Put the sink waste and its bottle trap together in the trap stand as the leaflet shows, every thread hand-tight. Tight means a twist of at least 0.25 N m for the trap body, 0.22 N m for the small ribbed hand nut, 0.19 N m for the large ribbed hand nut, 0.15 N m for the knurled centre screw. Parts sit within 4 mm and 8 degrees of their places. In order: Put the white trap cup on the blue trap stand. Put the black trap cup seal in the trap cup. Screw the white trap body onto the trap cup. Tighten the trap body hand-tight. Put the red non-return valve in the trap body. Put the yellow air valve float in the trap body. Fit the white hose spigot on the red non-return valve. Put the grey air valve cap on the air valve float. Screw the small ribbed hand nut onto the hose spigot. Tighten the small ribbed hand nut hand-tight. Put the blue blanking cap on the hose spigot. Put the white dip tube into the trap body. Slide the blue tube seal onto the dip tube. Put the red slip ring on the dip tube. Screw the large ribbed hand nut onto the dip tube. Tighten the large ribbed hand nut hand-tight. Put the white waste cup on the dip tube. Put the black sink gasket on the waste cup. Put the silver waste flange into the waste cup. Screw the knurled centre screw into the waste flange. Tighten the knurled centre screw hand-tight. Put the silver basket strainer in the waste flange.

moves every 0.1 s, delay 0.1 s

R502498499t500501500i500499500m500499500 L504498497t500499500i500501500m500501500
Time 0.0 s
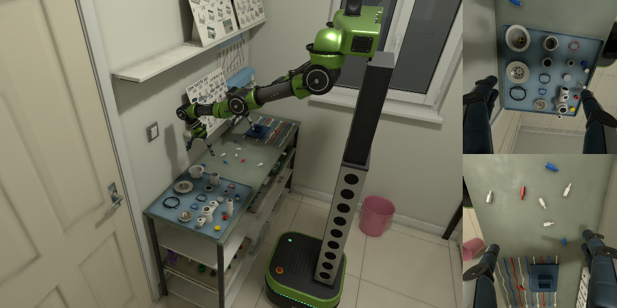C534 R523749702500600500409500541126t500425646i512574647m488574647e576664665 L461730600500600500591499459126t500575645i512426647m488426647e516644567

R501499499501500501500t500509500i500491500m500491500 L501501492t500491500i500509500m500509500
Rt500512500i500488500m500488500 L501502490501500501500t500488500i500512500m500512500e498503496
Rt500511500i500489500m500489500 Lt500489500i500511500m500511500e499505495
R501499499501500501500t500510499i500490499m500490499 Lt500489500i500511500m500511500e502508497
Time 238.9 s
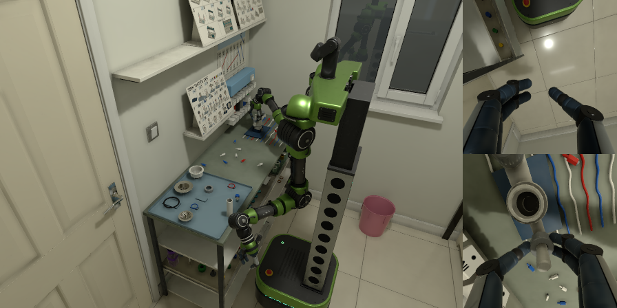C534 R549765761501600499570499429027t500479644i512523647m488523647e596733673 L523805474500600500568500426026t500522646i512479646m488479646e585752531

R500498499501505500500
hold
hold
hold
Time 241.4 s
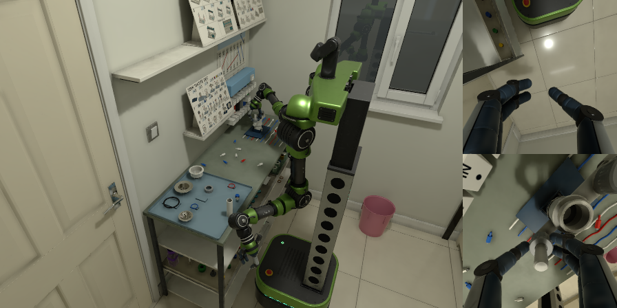C534 R549765760500600500593500538031t500476645i512524647m488524647e595721687 L523805474500600500568500426026t500522646i512479646m488479646e585752531

R500499499500535500500t500512496i500491497m500490497
R500499499500546500500t500515494i500489496m500487496
R500499499500550500500t500515494i500488496m500487496
R500499499501541500500t500515494i500487495m500486495
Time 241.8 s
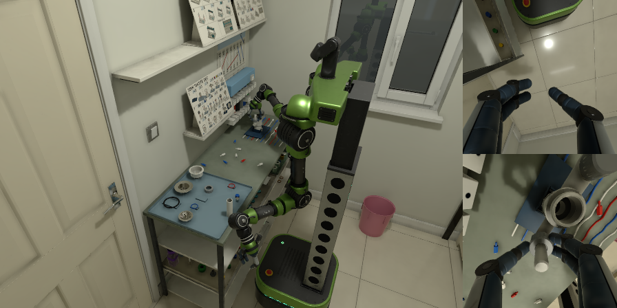C534 R549765760501600500600499508028t500478645i512522647m488523647e596726683 L523805474500600500568499426026t500522646i512479646m488479646e585752531

R500498499501530501500t500516494i500486495m500485495
R500498499501520500500t500517494i500485495m500484495
R500498499500516500500t500518493i500484495
R500498499500514500500
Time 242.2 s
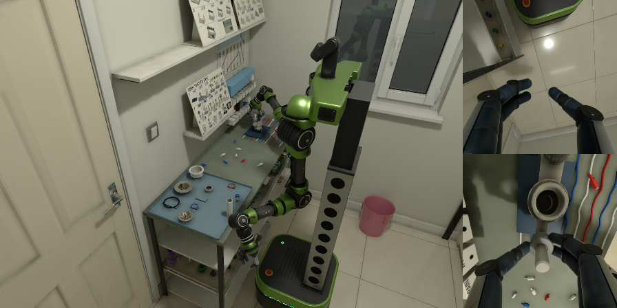C534 R549765761500600500595500470027t500478644i512522646m488522646e597730678 L523805474500600500568500426026t500522646i512479646m488479646e585752531

R500498499501514500500
R501498499501513500500
R501498499500513500500
R501498499500513500500
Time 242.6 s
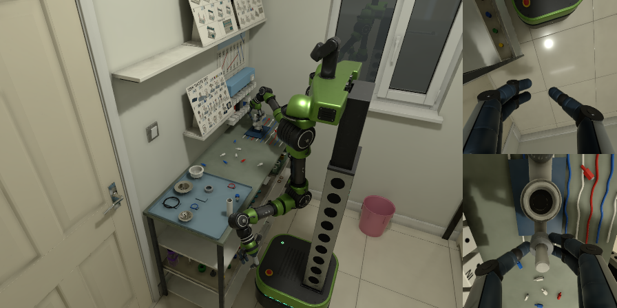C534 R549765761500600500590500456027t500478644i512522646m488522646e597732676 L523805474500600500568499426026t500522646i512479646m488479646e585752531

R500498499500514500500
R500498498500514500500
R500498498500514500500
R500498499501513500500
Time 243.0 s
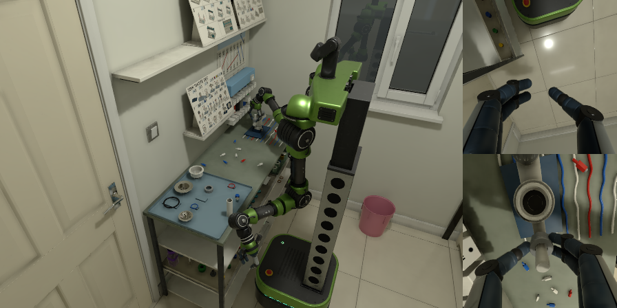C534 R549765761500600499582499443027t500478644i512522647m488522646e597732675 L523805474500600500568500426026t500522646i512479646m488479646e585752531

R500498499501513500500
R500498499501513500500
R501498499500514500500
R501498498500514500500
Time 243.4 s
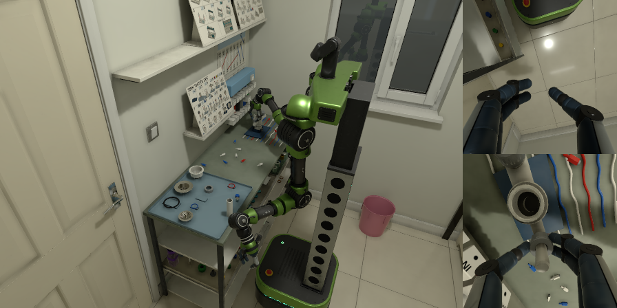C534 R549765761500600500573500432027t500478644i512522647m488522646e596733673 L523805474500600500568500426026t500522646i512479646m488479646e585752531

R501498498500513500500
hold
hold
R500498499
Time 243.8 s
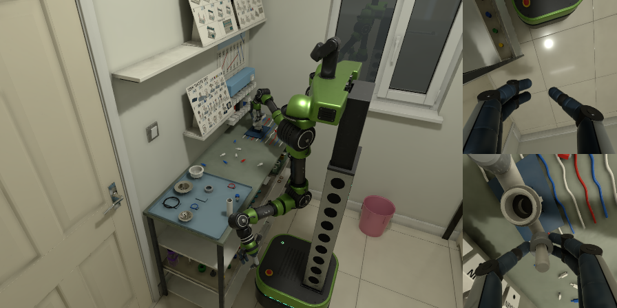C534 R549765761500600499563500423026t500478644i512522647m488522646e596734672 L523805474500600500568500426026t500522646i512479646m488479646e585752531

R500498499500501500500
hold
hold
R500498499501499500500t500514495i500488496m500487496
R500498498501497500500t500505499i500496499m500496499
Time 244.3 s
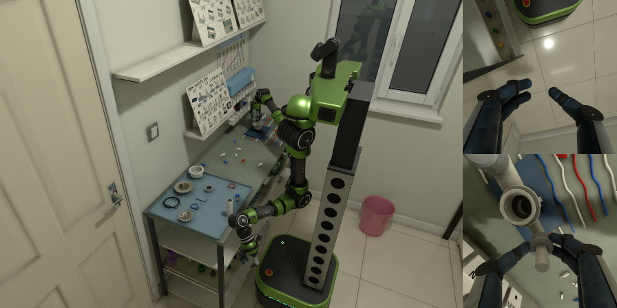C534 R549765761500600499562499421027t500478644i512522647m488522646e596734672 L523805474500600500568500426026t500522646i512479646m488479646e585752531

R500498498500495500500t500499500i500501500m500501500
R501498498500490500500t500498500i500502500m500502500
R501498498500473500500t500497500i500503500m500503500
R501499498500452500500
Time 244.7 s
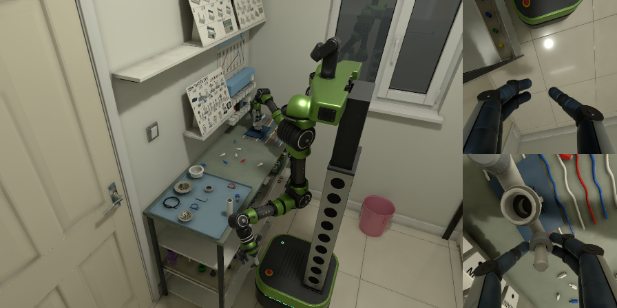C534 R549765761500600500568500426031t500476645i512524647m488524647e596734673 L523805474500600500568500426026t500522646i512479646m488479646e585752531

R500499498500436500500m500502500
R500499499500428501500
R500498499500425501500
R500498499499428502500i500501500
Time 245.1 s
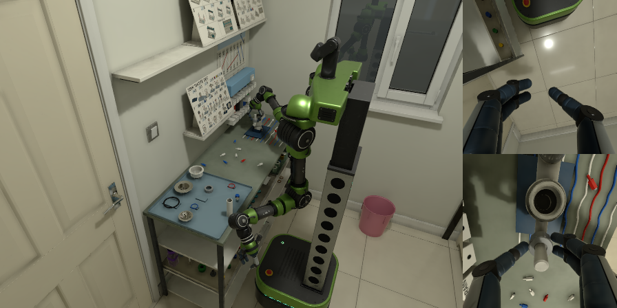C534 R549766760502600500599498483035t500474645i512525647m488526647e597730678 L523805474500600500568500426026t500522646i512479646m488479646e585752531

R499497498499447502500t500499500
R499497498499469502500i500501500
hold
R501498499t500499501
